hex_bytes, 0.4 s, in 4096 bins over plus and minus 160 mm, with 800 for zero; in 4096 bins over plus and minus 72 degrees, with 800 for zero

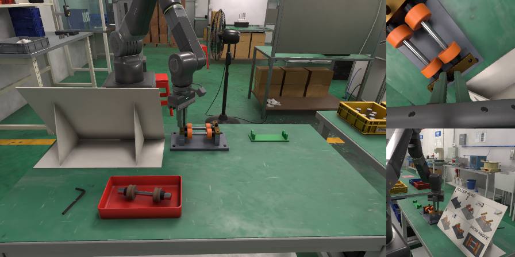R -35 417 847, 0 100 0, -55 0 -84, 12. Base. Camera 504, 1 46 89, 100 -2 0

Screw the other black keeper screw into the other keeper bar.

8037FC8027FE80580AC12800800800
